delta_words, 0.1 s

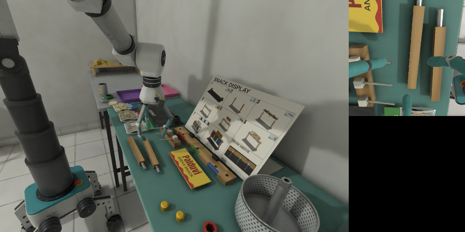R -74 352 546, -3 99 10, -100 -4 6, 73, tips 0 -43 199, 37 22 199, -37 21 199. Base. Camera 441, 2 45 89, 100 -4 0

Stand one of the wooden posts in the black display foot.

R right 3 down 7 near 34 tipaway 1 ccw 16 tipright 2 open 1t500499500i500500500m500500500 B500500500
